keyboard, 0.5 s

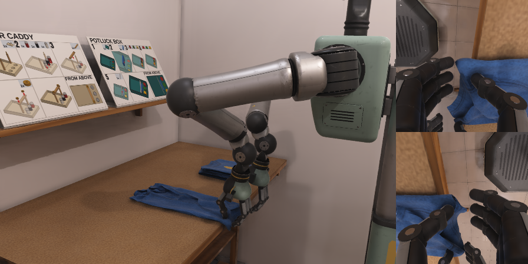R 204 539 1212, -17 98 2, 86 16 -48, 22, tips 0 -21 145, 23 19 147, 0 19 147, -23 19 147. L 132 542 1113, -11 99 13, -88 -16 45, 25, tips 0 22 145, 23 -20 147, 0 -20 147, -23 -20 147. Base. Camera 1363, 1 22 97, 100 -4 0

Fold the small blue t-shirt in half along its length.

R> d3 r25 k2 l2 z7 thumb 0 -3 0 index 0 3 0 middle 0 3 0 ring 0 3 0 L> d3 r24 s2 e1 l3 z9 thumb 0 4 0 index 0 -4 0 middle 0 -4 0 ring 0 -5 0
